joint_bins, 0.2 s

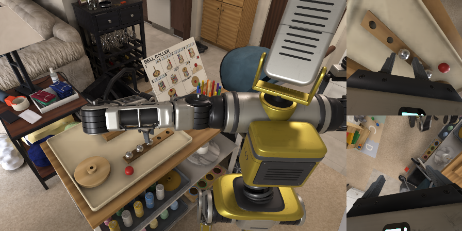R joints 46 84 -19 126 -77 114 -138, 298 -358 294, 0 0 -100, 0 100 0, 110. L joints 75 104 -104 128 -105 66 -78, 239 413 72, 0 0 -100, -96 27 0, 46. Torso joints 391. Base. Camera -483 281 858, 74 2 -67, 3 -100 0

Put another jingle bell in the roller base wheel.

128 128 128 128 128 128 128 255 121 120 119 121 119 114 133 107 128 128 128 128
